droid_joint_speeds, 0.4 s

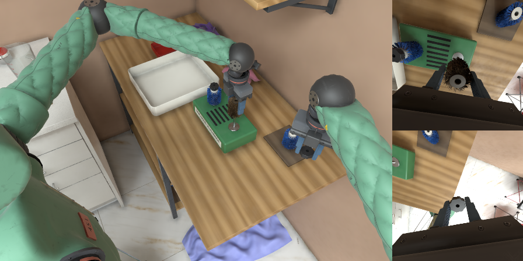R joints 92 55 -79 116 -84 101 -136, 690 -254 310, 1 0 -100, 30 -95 0, 34. L joints 97 34 -98 103 94 -84 53, 767 63 193, 0 0 -100, -27 -96 0, 57. Torso joints 652. Camera 191 -406 974, 40 48 -78, 74 -67 -4

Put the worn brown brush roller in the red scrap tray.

[0.00, 0.00, 0.00, 0.00, 0.00, 0.00, 0.00, 0.78, 0.02, 0.00, 0.02, 0.00, 0.02, -0.02, 0.00, 0.53, 0.000]
